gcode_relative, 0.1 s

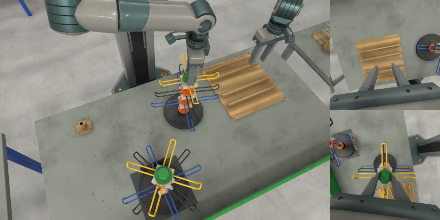R 554 30 292, 0 0 -100, -92 39 0, 45. L 556 370 231, 0 -1 -100, -5 -100 1, 50. Base. Camera 975 -267 944, -43 20 -88, 40 92 1

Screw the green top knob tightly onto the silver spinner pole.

T1 G91 G1 X0.4 Y0.0 Z0.0 A0.1 B0.1 C11.9 S44.9
